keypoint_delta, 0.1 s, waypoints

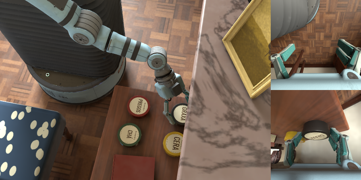R 132 971 344, 39 74 -54, 81 1 59, 84. L -50 939 954, 0 100 0, 21 0 98, 120. Camera 1470, -3 91 41, 100 3 0

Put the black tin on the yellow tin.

R500481500511500508490499491 L500499500
